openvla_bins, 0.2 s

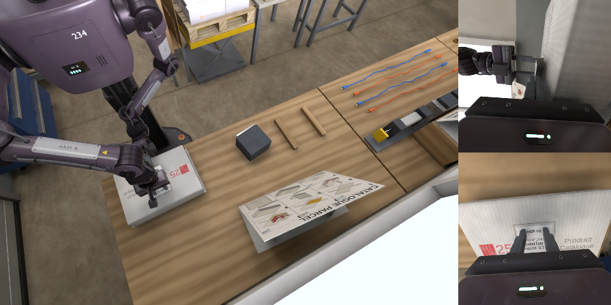R -273 146 833, -1 40 92, -89 41 -19, 35. L -314 70 858, 45 81 -36, -1 41 91, 0. Base. Camera 908, 1 -41 -91

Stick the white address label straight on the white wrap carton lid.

129 127 126 128 128 128 81 128 128 128 128 128 128 0 128 128 128
